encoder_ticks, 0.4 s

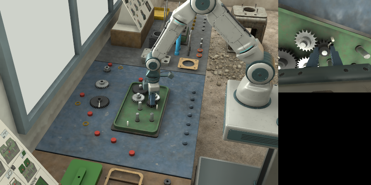R joints 3 40 6 115 -8 26 -15, 519 13 42, 0 0 -100, -40 92 0, 28. Torso joints 518. Base. Camera 282 1265 1039, 19 -78 -60, -97 -24 1
2081,2502,2112,3351,1957,2340,1880,28,518,0,0,2048

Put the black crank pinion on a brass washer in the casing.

2078,2512,2108,3347,1955,2338,1882,1,518,0,0,2048
